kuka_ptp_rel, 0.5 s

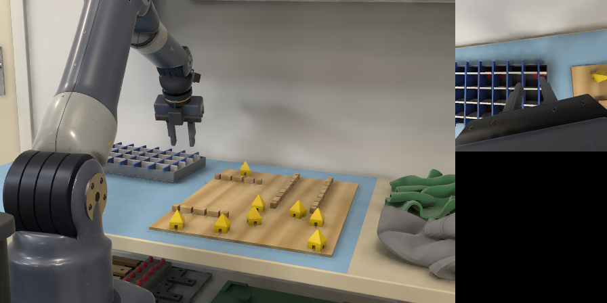R joints -7 44 66 2 46 -5, 686 88 878, 41 8 -91, 19 -98 0, 36. Torso joints 382. Base. Camera -534 -448 1171, 92 31 -23, 33 -94 2

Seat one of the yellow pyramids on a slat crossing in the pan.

PTP_REL {A1 10.43, A2 0.53, A3 -0.75, A4 8.68, A5 2.08, A6 -19.91}
